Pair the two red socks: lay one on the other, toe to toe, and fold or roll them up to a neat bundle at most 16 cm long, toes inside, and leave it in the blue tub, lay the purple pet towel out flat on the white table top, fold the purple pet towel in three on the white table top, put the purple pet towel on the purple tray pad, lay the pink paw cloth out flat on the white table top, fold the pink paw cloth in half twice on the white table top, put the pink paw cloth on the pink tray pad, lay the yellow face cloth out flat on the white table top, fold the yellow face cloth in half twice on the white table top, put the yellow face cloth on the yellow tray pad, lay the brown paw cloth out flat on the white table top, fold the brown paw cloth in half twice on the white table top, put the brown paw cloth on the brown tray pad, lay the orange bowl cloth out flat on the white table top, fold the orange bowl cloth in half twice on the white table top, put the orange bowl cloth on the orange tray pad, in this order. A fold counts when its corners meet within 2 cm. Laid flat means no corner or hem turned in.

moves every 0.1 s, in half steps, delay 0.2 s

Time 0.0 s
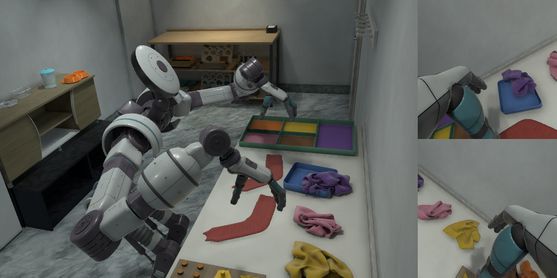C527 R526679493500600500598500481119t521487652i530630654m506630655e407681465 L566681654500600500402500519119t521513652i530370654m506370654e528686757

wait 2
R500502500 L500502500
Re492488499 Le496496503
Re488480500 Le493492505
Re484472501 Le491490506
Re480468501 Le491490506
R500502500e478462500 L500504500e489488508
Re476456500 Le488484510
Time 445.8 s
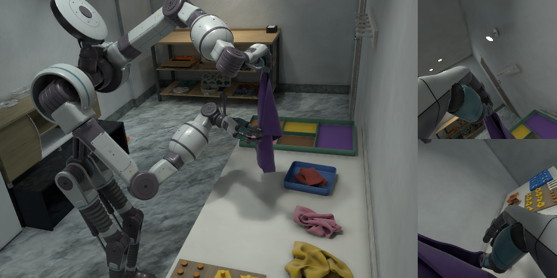C527 R541677608595526485484500401027t522534654i530581654m506582655e417715578 L550613623537575555459566437000t524443651i530433653m506436655e465557671

hold
hold
hold
R504498499500494500500
R508496501500488500500
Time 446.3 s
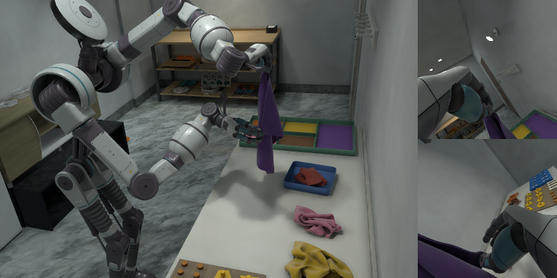C527 R541677608595526485484500401027t522534654i530581654m506582655e417715578 L550613623537575555459566437000t524443651i530433653m506436655e465557671

R512494500500482500500
R514494502500478500500e493496463
R516494501500476498500
R516492501500476498500
R514494502500478500500
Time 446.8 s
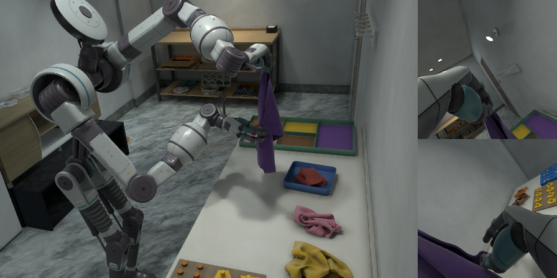C527 R544676609597525500500500400027t522534654i530581654m506582655e415714571 L550613623537575555459566437000t524443651i530433653m506436655e465557671

R511494502500484500500
R504498501500490500500
hold
hold
hold
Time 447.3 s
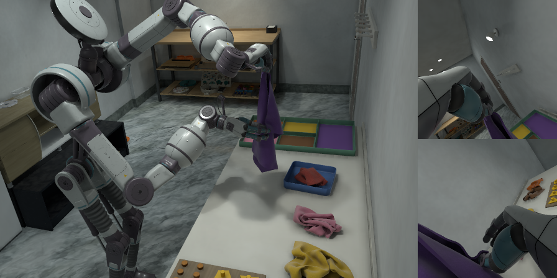C527 R547675610596526512512500401027t522534654i530581654m506582655e414714566 L550613623537575555459566437000t524443651i530433653m506436655e465557671

hold
hold
hold
hold
hold
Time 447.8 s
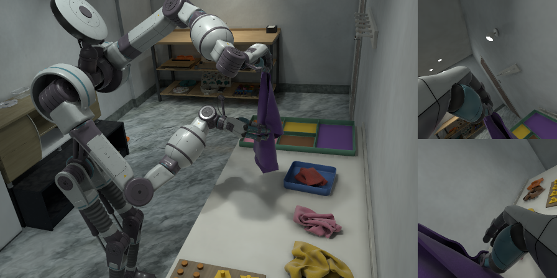C527 R547675610596525512512500401027t522534654i530581654m506582655e414714566 L550613623537575555459566437000t524443651i530433653m506436655e466557671

hold
hold
hold
hold
hold
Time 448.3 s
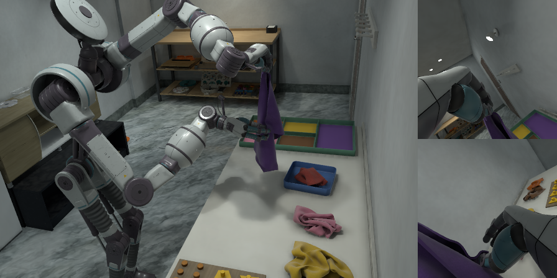C527 R547675610596526512512500401027t522534654i530581654m506582655e414714566 L550613623537575555459566437000t524443651i530433653m506436655e465557671

hold
hold
hold
hold
hold
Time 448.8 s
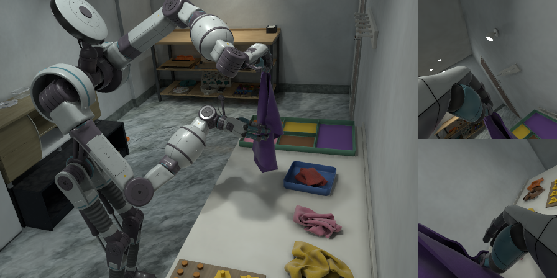C527 R547675610596526512512500401027t522534654i530581654m506582655e414714566 L550613623537575555459566437000t524443651i530433653m506436655e465557671

hold
hold
hold
hold
hold
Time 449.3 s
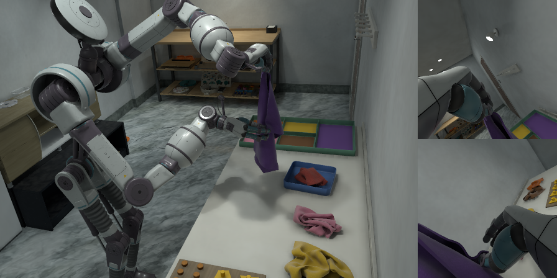C527 R547675610596525512512500401027t522534654i530581654m506582655e414714566 L550613623537575555459566437000t524443651i530433653m506436655e465557671

hold
hold
hold
hold
hold
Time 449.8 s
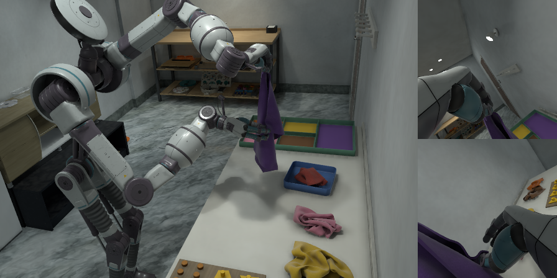C527 R547675610596525512512500401027t522534654i530581654m506582655e414714566 L550613623537575555459566437000t524443651i530433653m506436655e465557671

hold
hold
hold
R500500500500496500500
R500502502500492500500
R500504502500486500500e491498473
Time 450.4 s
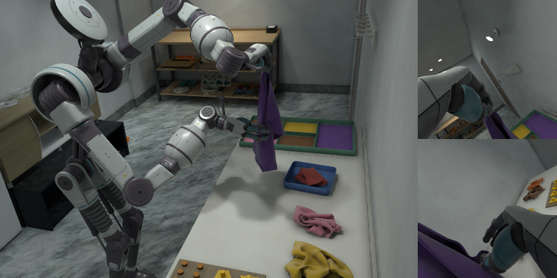C527 R547675610596525513513500401027t522534654i530581654m506582655e414714566 L550613623537575555459566437000t524443651i530433653m506436655e465557671

R499506504500482500500
R499504506500480500500
R499504506500478500500
R499506506500478500500e485492458
R499506504500480500500
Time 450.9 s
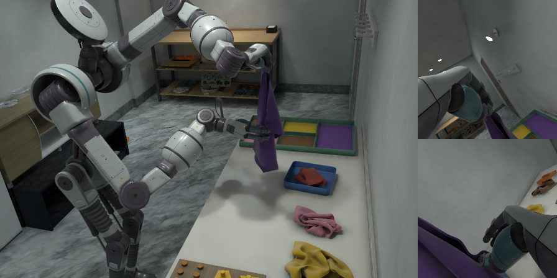C527 R547676612593526527528500404027t522534654i530581654m506582655e410714558 L550613622537575555459566437000t524443651i530433653m506436655e466557671

R501504504500484500500
R500504502500488500500
hold
hold
R500500500500498500500
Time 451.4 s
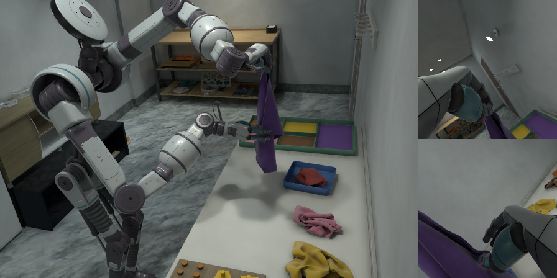C527 R546677613589526538540500408027t522534654i530581654m506582655e408712551 L550613622537575555459566437000t524443651i530433653m506436655e466557671

hold
hold
hold
hold
hold
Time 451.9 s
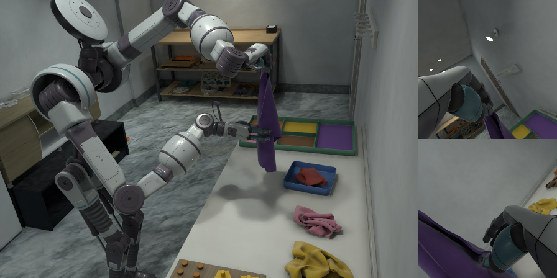C527 R546677613588526539540500409027t522534654i530581654m506582655e408712551 L550613622537575555459566437000t524443651i530433653m506436655e466557671

hold
hold
hold
hold
hold
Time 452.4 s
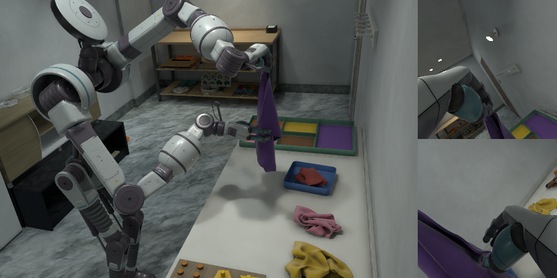C527 R546677613588526539540500409027t522534654i530581654m506582655e408712551 L550613623537575555459566437000t524443651i530433653m506436655e466557671

hold
hold
hold
hold
hold
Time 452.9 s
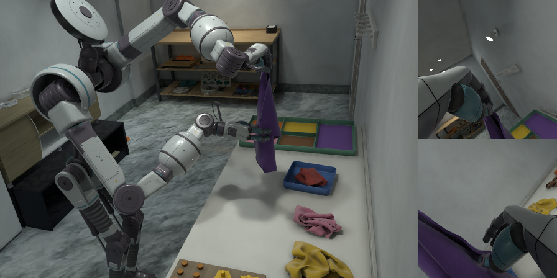C527 R546677613588526539540500409027t522534654i530581654m506582655e408712551 L550613623537575555459566437000t524443651i530433653m506436655e466557671

hold
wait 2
R498500502t500503500i500498500m500498500
R499500504t500504499i500499500m500499500
R497500507t501513497i500492498m500496499
R497500507t499503500i500498500m500497500
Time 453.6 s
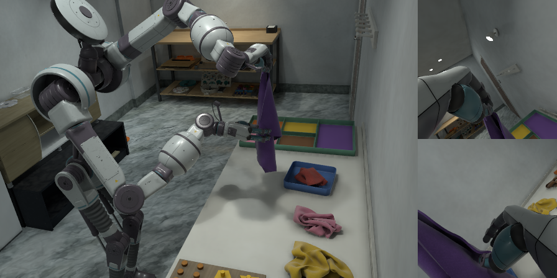C527 R546677613588526539540500409026t522535654i530581654m506581655e408712551 L550613623537575555459566437000t524443651i530433653m506436655e466557671

Rt499502500i500497500m500495500
R499500504t499499501i500499501m500496500
R499500506t500502500i500497500m500495500
R497500507t500503500i500496500m500495500
Rt500503500i500496500m500495500
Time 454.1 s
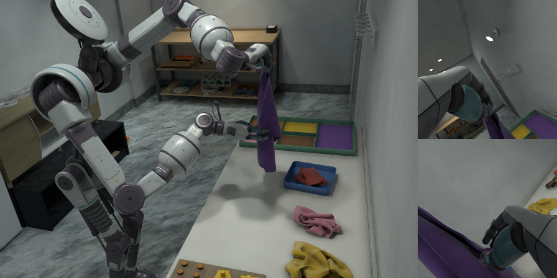C527 R546677615588526539540500409014t521542653i530575654m506575654e408713552 L550613623537575555459566437000t524443651i530433653m506436655e466557671

Rt500503500i500496500m500495500
Rt500503500i500496500m500495500
Rt500503500i500496500m500495500
Rt500503500i500496500m500495500
Rt500503500i500495500m500495500
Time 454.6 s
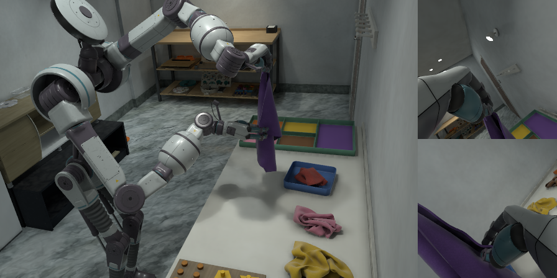C527 R545677616588526539540500409003t522546653i530570654m506568654e408713553 L550613623537575555459566437000t524443651i530433653m506436655e466557671

Rt500504500i500495500m500495500
Rt500505500i500494500
Rt500505499i500494499m500497499
Rt502519494i499487495m501493496
Rt503531488i499479491m501489494
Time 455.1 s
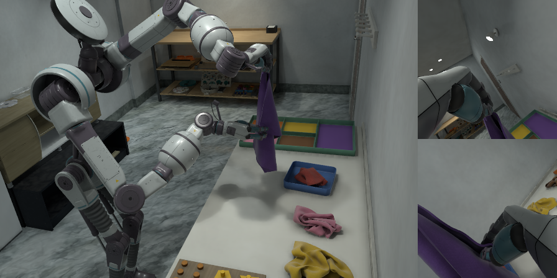C527 R546677616588526539540500409000t521545654i530566656m506563656e408713553 L550613623537575555459566437000t524443651i530433653m506436655e466557671

Rt504536484i498476489m501487493
hold
Rt503534485i492481491
R499496496i495479490e503494493
R496492490496502501500m503491495
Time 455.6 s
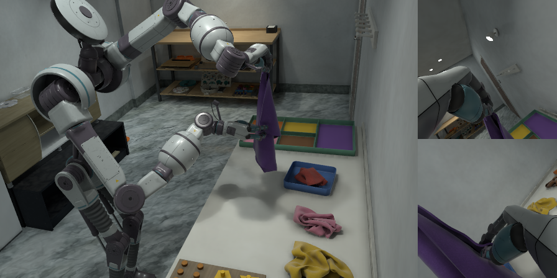C527 R546677616588526539540500409000t521548653i533563655m504559654e408713553 L550613623537575555459566437000t524443651i530433653m506436655e466557671

R495486481492504499500
R492482475490504500500
R491476469488504500500e503484473
R490474465486506500500
R490474463484506501500
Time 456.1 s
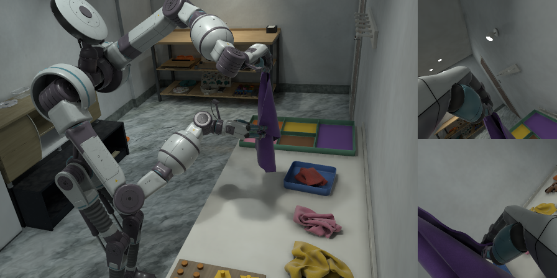C527 R544674611589528535538494408000t520549653i531563655m505560654e408710548 L550613623537575555459566437000t524443651i530433653m506436655e466557671

R490472463484506501500
R490470463484506501500e503480469
R490474465486504500500
R493478471488504500500
R494484477490504500500
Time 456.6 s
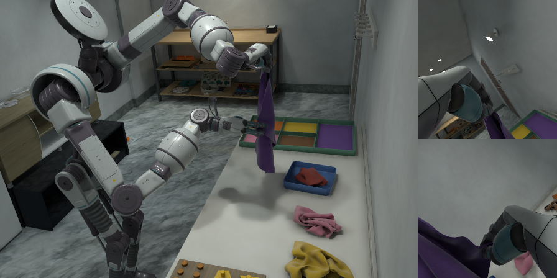C527 R541667601591533526533481408000t520549653i531563655m505560654e408706541 L550613623537575555459566437000t524443651i530433653m506436655e466557671

R496488487
hold
hold
R500500500
hold
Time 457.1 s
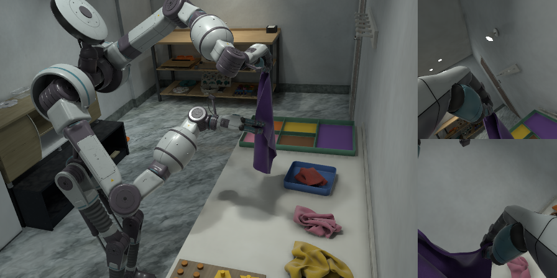C527 R540664597591534523532476408000t520549653i531563655m505560654e408704539 L550613623537575555459566437000t524443651i530433653m506436655e466557671

hold
hold
hold
hold
hold
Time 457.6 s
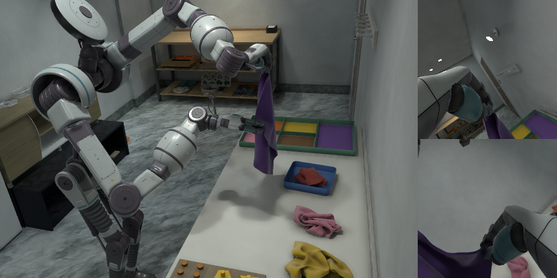C527 R540664597591534523532476408000t520549653i531563655m505560654e408704538 L550613623537575555459566437000t524443651i530433653m506436655e466557671

hold
hold
hold
hold
hold
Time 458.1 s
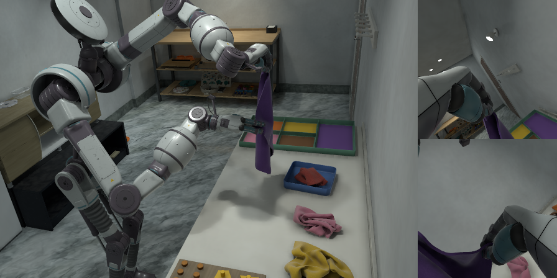C527 R540664597591534523532476408000t520549653i531563655m505560654e408704538 L550613623537575555459566437000t524443651i530433653m506436655e466557671

hold
hold
hold
hold
hold
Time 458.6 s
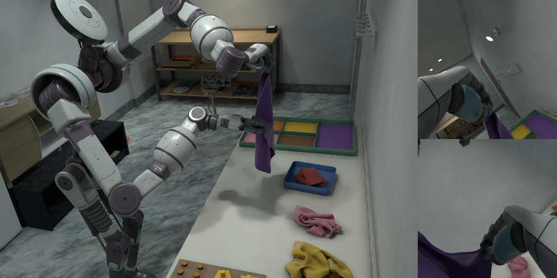C527 R540664597591534523532476408000t520549653i531563655m505560654e408704539 L550613623537575555459566437000t524443651i530433653m506436655e466557671

hold
hold
hold
hold
hold
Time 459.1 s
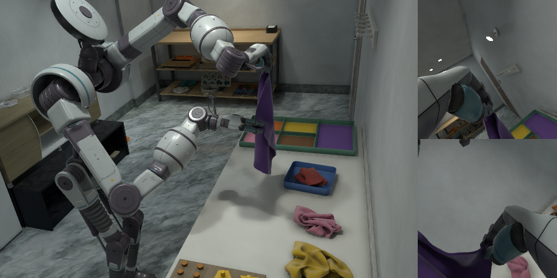C527 R540664597591534523532476408000t520549653i531563655m505560654e408704539 L550613623537575555459566437000t524443651i530433653m506436655e466557671

hold
hold
hold
hold
hold
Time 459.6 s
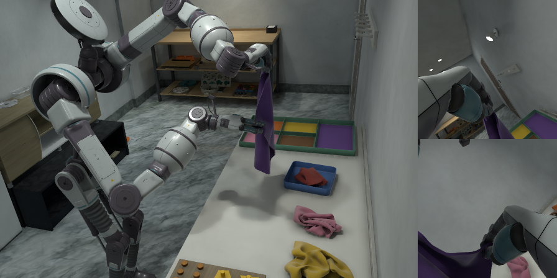C527 R540664597591534523532476408000t520549653i531563655m505560654e408704539 L550613623537575555459566437000t524443651i530433653m506436655e466557671

hold
hold
hold
hold
hold
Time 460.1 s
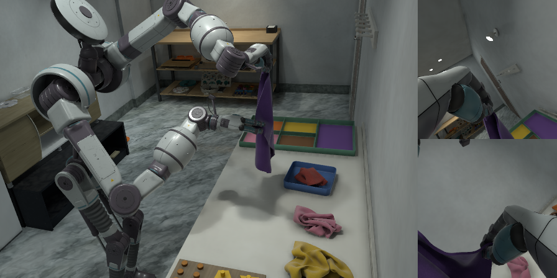C527 R540664597591534523532476408000t520549653i531563655m505560654e408704539 L550613623537575555459566437000t524443651i530433653m506436655e466557671

hold
hold
hold
hold
hold
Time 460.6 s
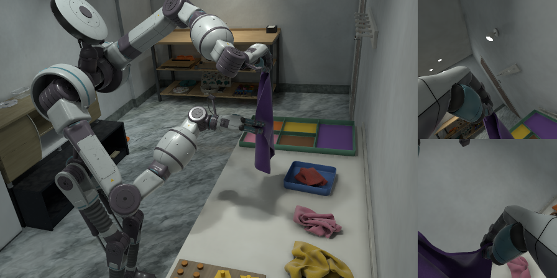C527 R540664597591534523532476408000t520549653i531563655m505560654e408704539 L550613623537575555459566437000t524443651i530433653m506436655e466557671

hold
hold
hold
hold
hold
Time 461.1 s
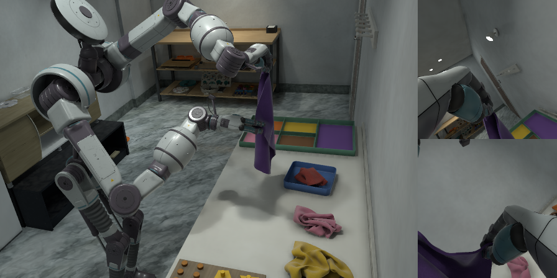C527 R540664597591534523532476408000t520549653i531563655m505560654e408704539 L550613623537575555459566437000t524443651i530433653m506436655e466557671

hold
hold
hold
hold
hold
hold
